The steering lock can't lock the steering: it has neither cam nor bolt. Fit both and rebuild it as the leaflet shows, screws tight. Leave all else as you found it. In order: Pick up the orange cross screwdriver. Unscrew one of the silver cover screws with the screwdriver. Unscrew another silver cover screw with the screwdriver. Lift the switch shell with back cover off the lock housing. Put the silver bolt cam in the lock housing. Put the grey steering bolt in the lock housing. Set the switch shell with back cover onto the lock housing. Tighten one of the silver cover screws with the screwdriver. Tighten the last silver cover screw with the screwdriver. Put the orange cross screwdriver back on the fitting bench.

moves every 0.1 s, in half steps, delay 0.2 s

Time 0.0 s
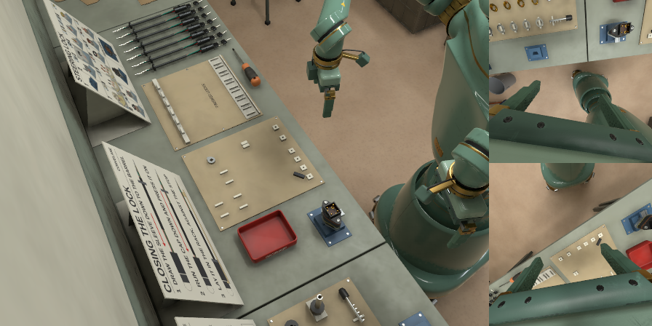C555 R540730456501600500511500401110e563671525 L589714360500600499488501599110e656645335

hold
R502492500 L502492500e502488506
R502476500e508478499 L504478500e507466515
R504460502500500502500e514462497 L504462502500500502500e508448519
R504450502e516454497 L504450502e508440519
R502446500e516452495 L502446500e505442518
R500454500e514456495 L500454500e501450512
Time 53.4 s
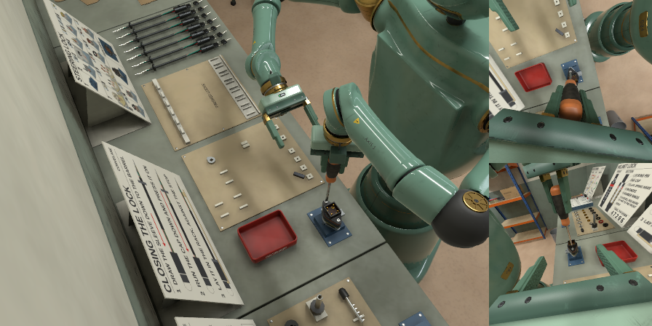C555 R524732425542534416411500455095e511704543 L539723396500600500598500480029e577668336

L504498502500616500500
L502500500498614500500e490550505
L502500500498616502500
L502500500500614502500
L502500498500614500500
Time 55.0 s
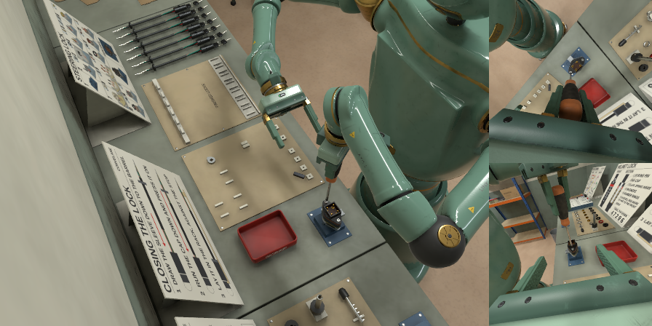C555 R524732425542534416411500455095e511704543 L539724396500600500447500415029e574690336

L502508502500452500500
L502504502500406500500
L500504500500384498500
L500504500500380498500e506456496
L500504500500380498500
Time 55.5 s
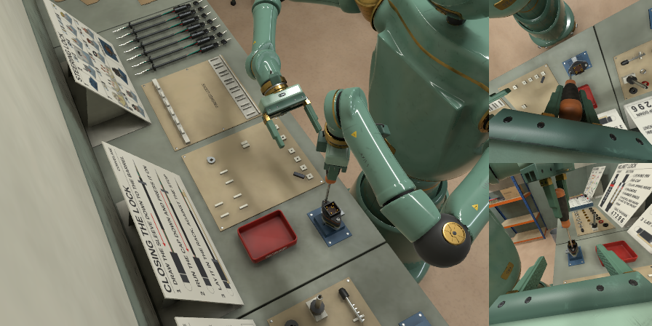C555 R524732425542534416411500455095e511704543 L539725396499600501491501400029e575688335

L500504498498380498500
L500504498498380498500
L500504498500380498500
L500506498500380498500
L500506496498380498500e505456508
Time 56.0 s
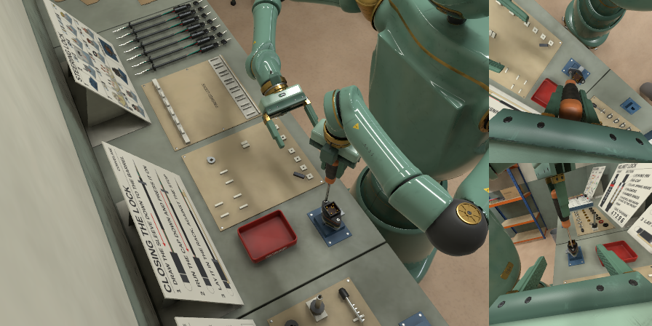C555 R524732425542534416411500455095e511704543 L539725396500600501586501448029e577674335

L500506496498380498500
L500506496498378498500
L500506496498380498500
L500506496498380498500
L502506496498380498500
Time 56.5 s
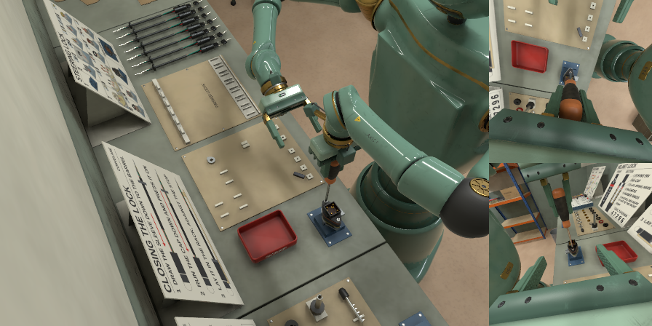C555 R524732425542534416411500455095e511704543 L538725396500600501584500555029e579662337

L502506494498380498500
L502508494498380498500
L502508494498380498500
L503508494498380498500
L504508496498378498500
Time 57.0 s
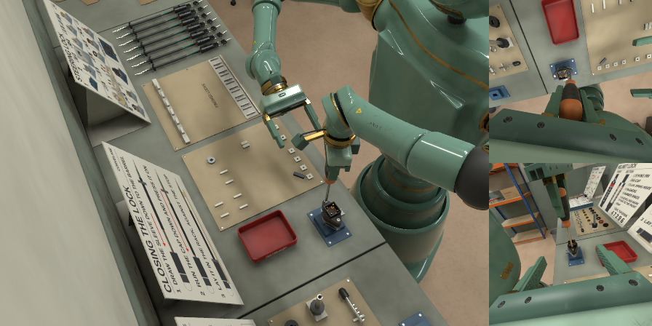C555 R524732425542534416411500455095e511704543 L538725396500600501488499599029e581648342

L504508496498378498500
L504508496498378498500e505468532
L504508496498380498500e503472532
L503506494498384498500e505464542
L504498496496404498500
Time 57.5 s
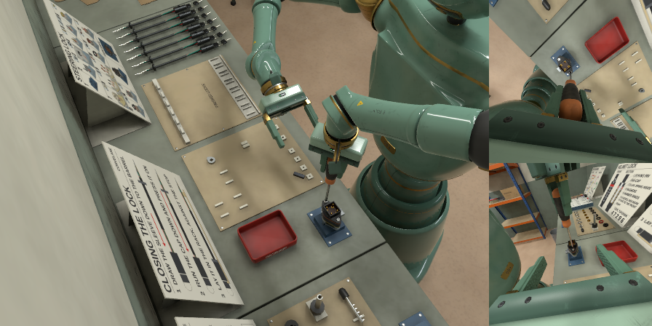C555 R524732425542534416411500455095e511704543 L538725396499600502405499532029e584637350

L502490496496432498500
L502478496498464500500
L502472498498496500500
L500482500498548500500
L498494502500592500500
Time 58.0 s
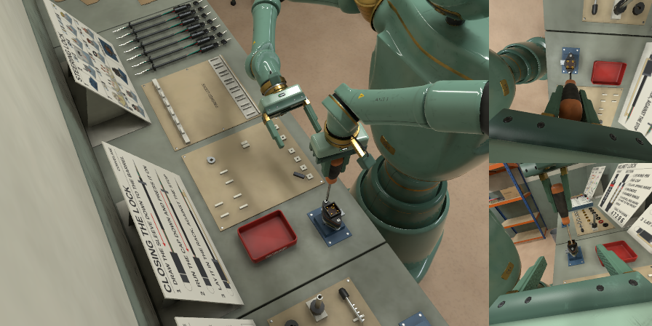C555 R524732425542534416411500455095e511705543 L539722395499600500405500470029e587628358

L500500498500612500500
L502500496500616500500
L504498496500618500500
L503498494500616500500
L505500490500616500500
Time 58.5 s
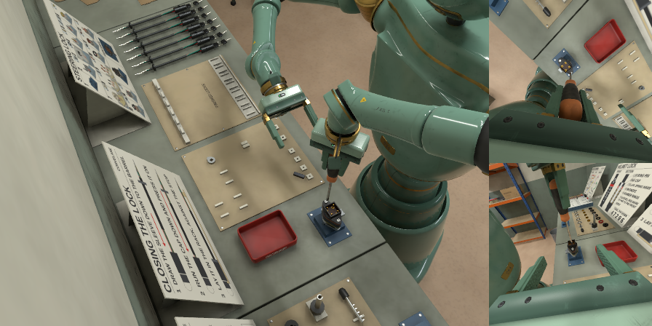C555 R524732425542534416411500455095e511705543 L539720395500600500417500556029e586637348

L507500485500616500500
L509500485500616500500
L511500485500618500500
L511500483500616500500
L511498483500616500500
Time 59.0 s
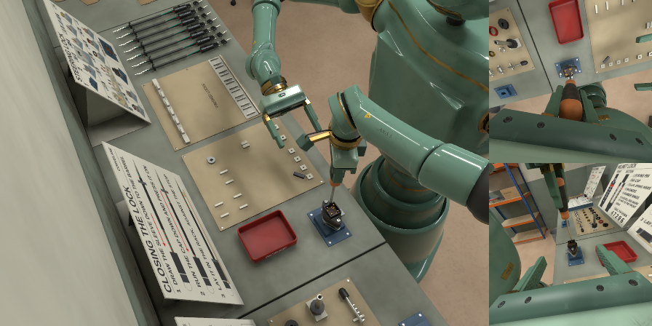C555 R524732425542534416411500455095e511704543 L540720391499600500512500599029e585651337

L513498483498616500500
L513500483498616502500e508538479
L511500485500616502500
L509498485500616500500
L509500487498618500500
